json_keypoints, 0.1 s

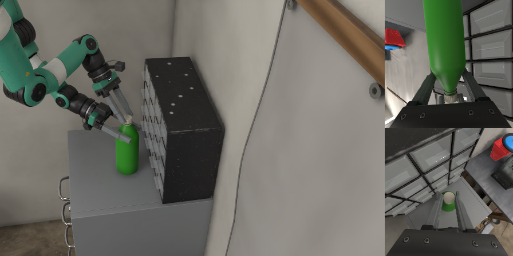R 333 -89 1074, 40 -42 -82, -73 -68 0, 28. L 350 -104 1014, 73 -63 -27, 66 76 0, 58. Base. Camera 82 -1142 1916, 32 71 -63, 93 -35 9
{"right": {"points": [285.9, -37.9, 1172.1, 351.2, -72.1, 1074.4, 315.6, -105.0, 1074.1]}, "left": {"points": [263.0, -28.5, 1046.8, 376.0, -74.7, 1014.5, 324.7, -133.8, 1014.5]}, "base": [0.0, 0.0, 0.000]}

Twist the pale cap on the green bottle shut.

{"right": {"points": [302.6, -27.1, 1170.7, 342.2, -84.1, 1072.3, 324.1, -93.0, 1072.3]}, "left": {"points": [262.3, -28.0, 1046.2, 372.4, -77.3, 1013.6, 326.7, -129.9, 1013.2]}}
